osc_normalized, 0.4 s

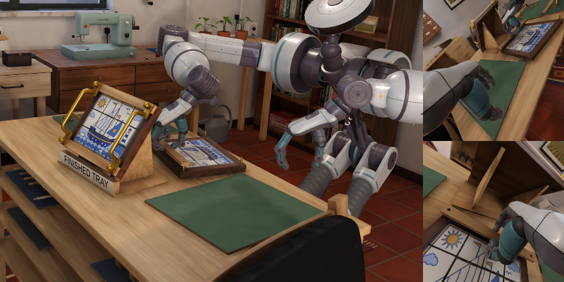R 780 -187 45, 2 -2 -100, 93 -37 3, 11, tips 24 34 133, 27 76 135, 8 55 81. L 679 257 121, 0 0 -100, -71 70 0, 66, tips 21 -15 153, 30 -101 155, 5 -101 154. Base. Camera 1997 1104 693, -70 -63 -32, -69 72 8

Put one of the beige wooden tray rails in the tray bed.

[0.000, -0.001, -0.023, -0.014, 0.003, 0.014, 0.87, 0.000, 0.000, 0.000, 0.000, 0.000, 0.000, 0.000, 0.000, 0.000, 0.000, 0.000, 0.000, 0.000, 0.000, 0.000, -0.11, 0.000, 0.000, 0.000, 0.000, 0.000, 0.000, 0.000, 0.000, 0.000, 0.000, 0.000, 0.000]
